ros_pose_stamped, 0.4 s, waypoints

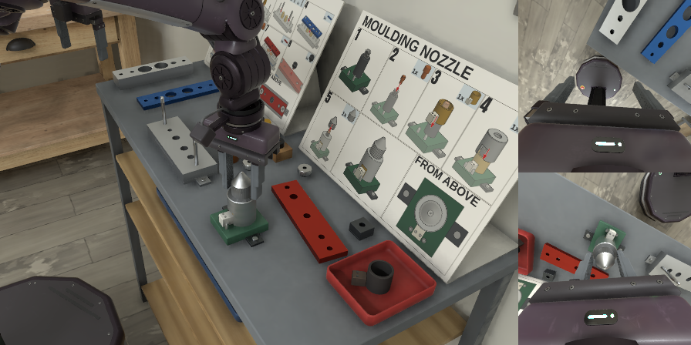R 191 -587 89, 0 0 -100, -3 100 0, 44. L 374 -32 129, 0 0 -100, 0 -100 0, 110. Base. Camera -350 -953 611, 68 42 -60, 53 -85 1
right_pose: {position: {x: 0.1912, y: -0.5867, z: 0.0888}, orientation: {x: -0.013, y: 1.000, z: -0.001, w: 0.000}}
right_gripper: {position: 0.0443}
left_pose: {position: {x: 0.3739, y: -0.0315, z: 0.1287}, orientation: {x: -1.000, y: 0.000, z: 0.001, w: 0.001}}
left_gripper: {position: 0.1100}
base: {forward: 0.0000, left: 0.0000, turn_left: 0.000}

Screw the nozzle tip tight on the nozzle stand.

right_pose: {position: {x: 0.1914, y: -0.5864, z: 0.0886}, orientation: {x: -0.432, y: 0.902, z: 0.000, w: -0.001}}
left_pose: {position: {x: 0.3738, y: -0.0317, z: 0.1288}, orientation: {x: -1.000, y: 0.000, z: 0.000, w: 0.000}}
